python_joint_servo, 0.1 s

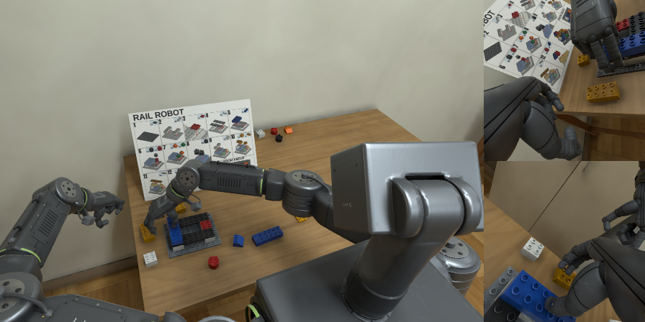R joints 79 -15 -85 44 98 -56 -36, 522 231 66, 0 0 -100, 3 100 0, 41, tips 13 12 104, 20 66 105, 5 66 105, -8 34 55, -18 33 49. L joints 96 64 -106 76 123 -53 -50, 573 364 100, 0 0 -100, -64 77 0, 16, tips 14 -20 91, 14 -59 92, 5 -37 63, -8 -34 55, -18 -33 50. Torso joints 636. Base. Camera -58 247 789, 70 -31 -64, -37 -93 4
right.servo_j([1.378, -0.268, -1.489, 0.761, 1.707, -0.976, -0.631])
right.gripper.move(0.041)
right.move_thumb(0.013, 0.012, 0.104)
right.move_index(0.020, 0.066, 0.105)
right.move_middle(0.005, 0.066, 0.105)
right.move_ring(-0.008, 0.034, 0.055)
right.move_little(-0.018, 0.033, 0.049)
left.servo_j([1.673, 1.115, -1.846, 1.329, 2.147, -0.931, -0.876])
left.gripper.move(0.016)
left.move_thumb(0.014, -0.020, 0.091)
left.move_index(0.014, -0.059, 0.092)
left.move_middle(0.005, -0.037, 0.063)
left.move_ring(-0.008, -0.034, 0.055)
left.move_little(-0.018, -0.033, 0.050)
torso.move(0.636)
base.move(0.000, 0.000, 0.000)

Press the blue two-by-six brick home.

right.servo_j([1.345, -0.293, -1.489, 0.703, 1.703, -0.963, -0.675])
right.move_thumb(0.013, 0.013, 0.104)
right.move_little(-0.017, 0.033, 0.050)
left.servo_j([1.667, 1.108, -1.844, 1.315, 2.153, -0.933, -0.885])
left.move_thumb(0.014, -0.019, 0.091)
left.move_index(0.014, -0.059, 0.091)
left.move_ring(-0.008, -0.034, 0.056)
left.move_little(-0.018, -0.033, 0.051)
